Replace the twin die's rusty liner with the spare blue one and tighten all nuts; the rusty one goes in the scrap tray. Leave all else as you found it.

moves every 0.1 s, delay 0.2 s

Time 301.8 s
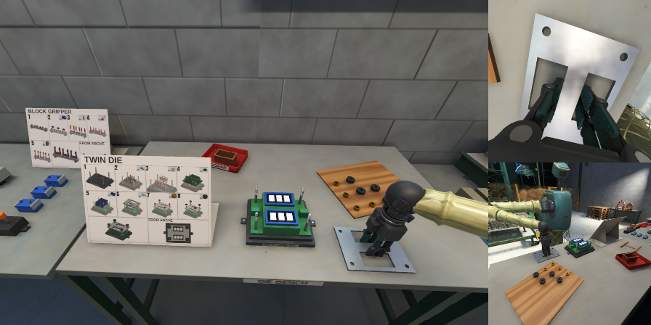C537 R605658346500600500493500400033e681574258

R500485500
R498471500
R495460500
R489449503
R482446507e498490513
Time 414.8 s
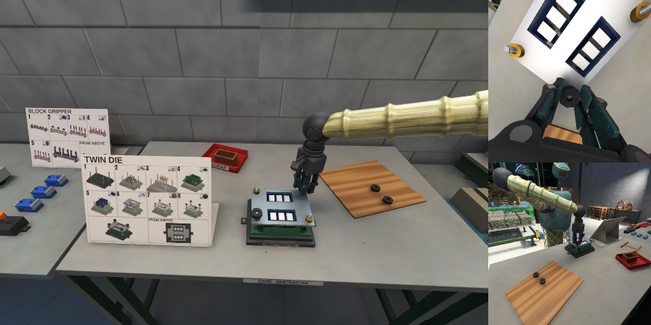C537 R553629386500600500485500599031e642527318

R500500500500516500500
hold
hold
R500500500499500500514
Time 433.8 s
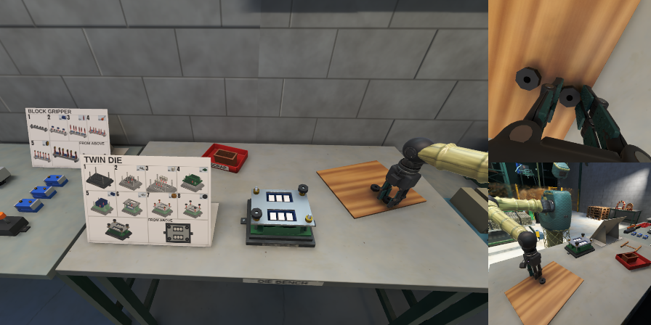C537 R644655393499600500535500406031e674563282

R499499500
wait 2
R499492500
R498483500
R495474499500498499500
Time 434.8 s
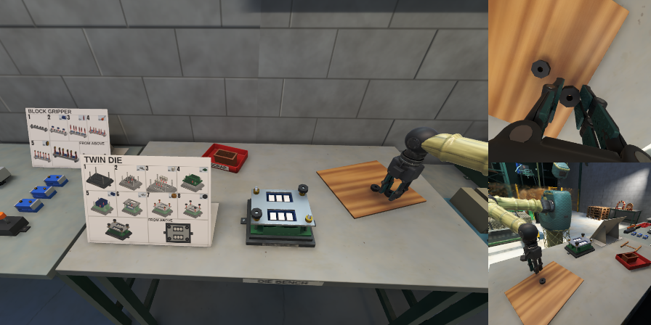C537 R636641393500600501546501411031e674560281

R446481496500475500500
R444480495500474500500e491490517
R444480495499474501500
R444482496499474501500
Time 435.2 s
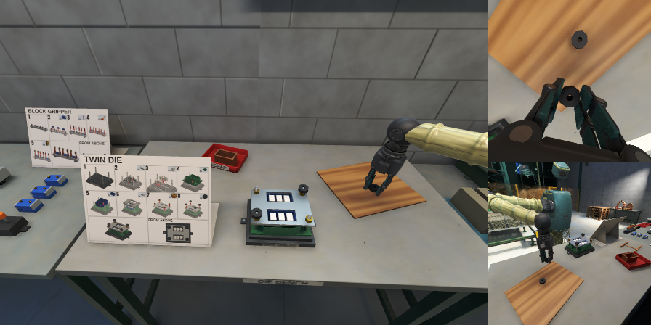C537 R614633392501600500575500434031e671555287

R444481496500474501500
R444480496500475501500e484487524
R443480495500474501500e482486525
R444483496500474500500e480486527
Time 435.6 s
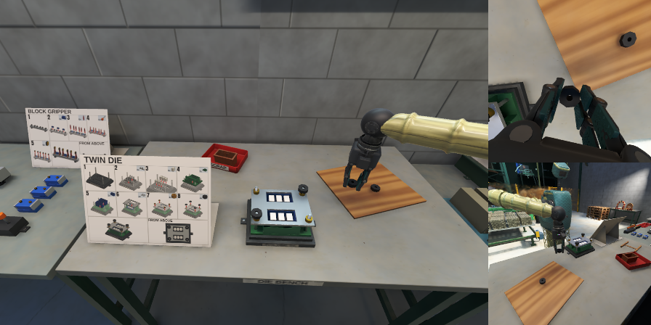C537 R590625391500600500595500468031e665549297

R444485496500474500500e477487529
R442489496499474501500e475487530
R442492496499474501500e472487531
R442495496500474500500e470489532
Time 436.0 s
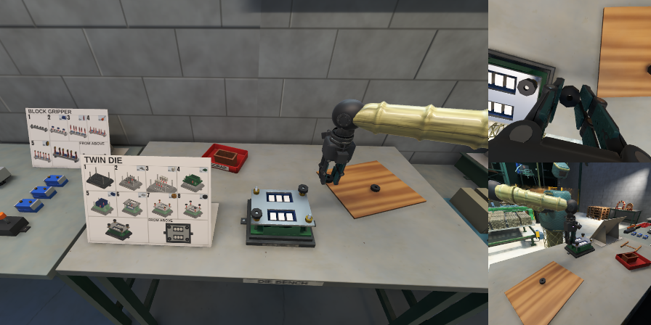C537 R569619389500600500600500502031e655542310

R441498496500474500500e469492533
R441501495500475501500e467494533
R441502495500475501500e465495532
R443502495500475501500e463497531
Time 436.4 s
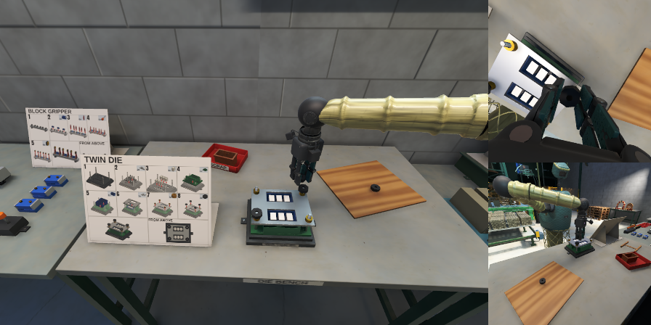C537 R543619388501600500592500540031e642538324

R446501496500476501500e464498528
R456500497500481501500e470498522
R468500498500486501500e478499516
R481500499500491501500e486501510
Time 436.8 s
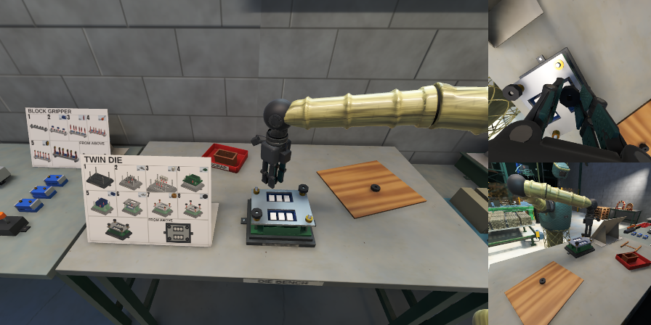C538 R521619387500600500573500568031e627536337

R489500499500495500500
R494500499500498500500
R496499500500499500500
hold
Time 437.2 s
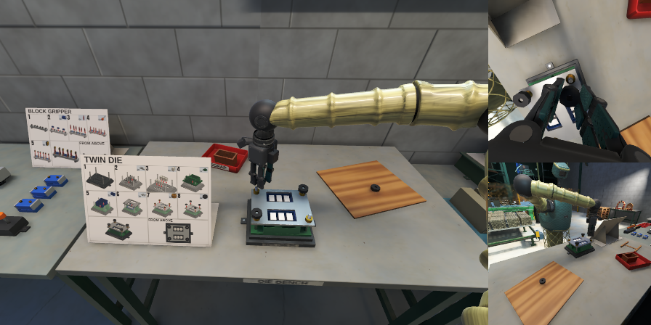C537 R515619387500600500566500575031e622537340

R500500500
hold
hold
hold
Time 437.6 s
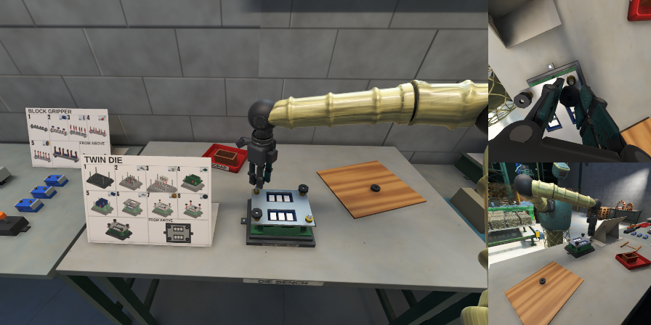C537 R514619387500600500566500575031e622537340

R497503502
R494508504
R494511505
R495511504
R497509502
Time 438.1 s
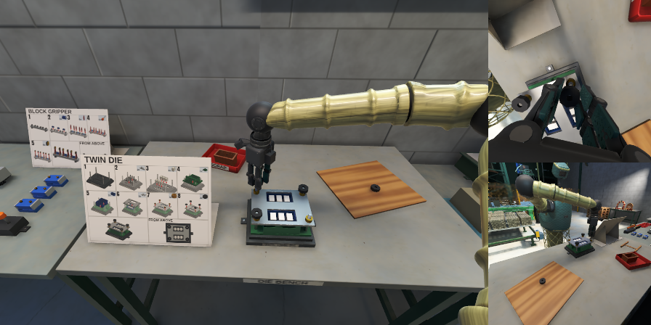C537 R513622388500600499566500575031e620538342

R499508500
R500507499
R500506499e502506501
hold
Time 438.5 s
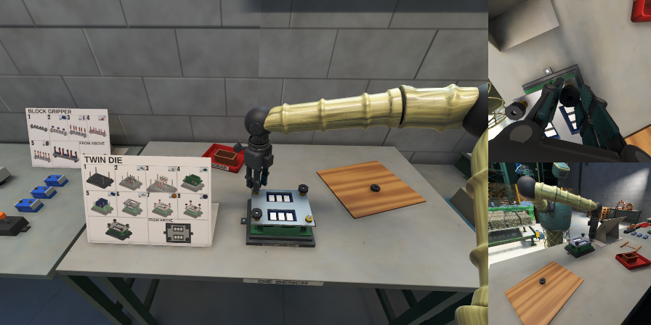C537 R512626389500600499566500575031e619539343

hold
hold
R500502500
R500504500500503500500
R500503500500521500500
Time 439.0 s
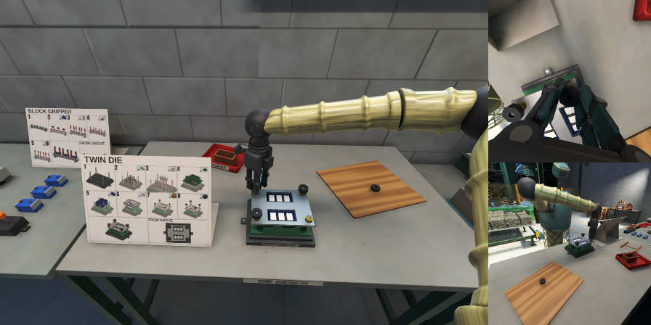C537 R512627389500600500566500575031e619540343

R500501500500541500500e498493499
R500501500501551500500
R500501500501553499500e497489498
R500501500500553499500
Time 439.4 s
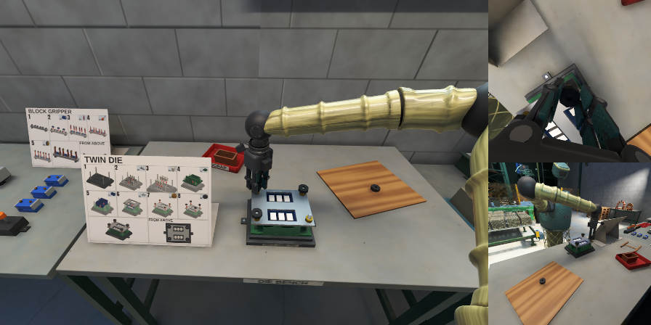C537 R512628389499600500594501534031e618537343

R500501500500553499500e494489499
R500501500500552499500
R501501500500552499500e495488498
R501501500500553499500
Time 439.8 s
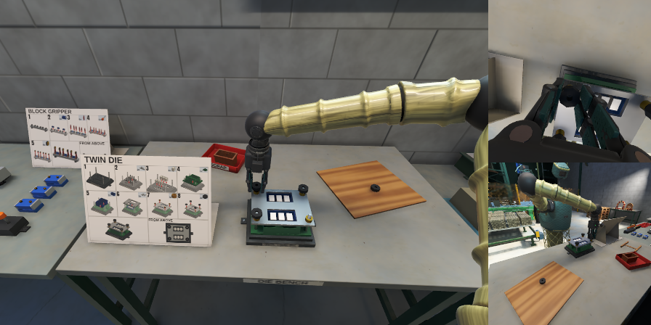C537 R512628389499600500594501467031e616532342

R501501500500553499500e493486498
R501501500500553499500
R501501500499553499500e492486498
R501501500499552499500
